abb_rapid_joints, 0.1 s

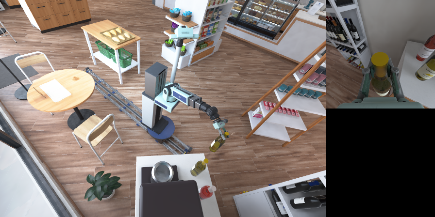R joints 23 111 43 44 -4 -43 4, 714 -290 435, 84 -40 -37, -44 -90 0, 27. Torso joints 586. Base. Camera 507 -1063 1411, -28 56 -78, 83 56 11
MoveAbsJ [22.7,110.9,43.4,44.3,-4.2,-42.8,4.4], vmax, fine, tool0;
g_MoveTo 26.7;
Set_torso [585.8];
Set_base [0.0,0.0,0.0];

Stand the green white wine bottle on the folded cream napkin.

MoveAbsJ [22.6,111.3,42.6,43.6,-4.4,-43.2,4.6], vmax, fine, tool0;
g_MoveTo 0.0;
Set_base [-30.2,2.8,-5.6];
